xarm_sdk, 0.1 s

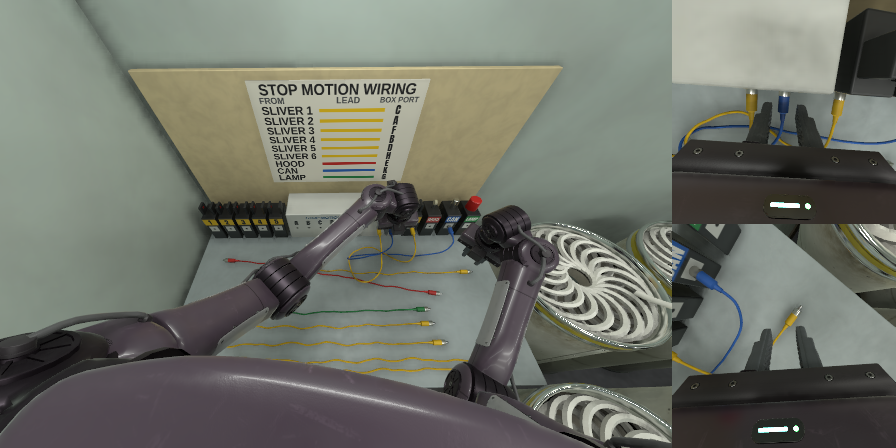R 522 -324 102, 20 -16 -97, -61 -79 0, 28. L 595 -94 81, 27 -5 -96, 19 -98 10, 28. Base. Head 10 52. Camera 131 11 680, 60 11 -79, 17 -98 0
right.set_servo_cartesian([522.3, -323.6, 101.9, 179.9, -14.8, -37.8])
right.set_gripper_position(217)
left.set_servo_cartesian([595.2, -94.1, 81.2, 173.9, -14.9, 12.4])
left.set_gripper_position(217)
base.move(0.0, 0.0, 0.0)
head.move(10.0, 51.9)

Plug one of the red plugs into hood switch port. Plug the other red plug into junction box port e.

right.set_servo_cartesian([521.4, -323.9, 102.3, 179.9, -14.8, -37.9])
left.set_servo_cartesian([585.7, -86.2, 101.3, 174.4, -14.9, 13.3])
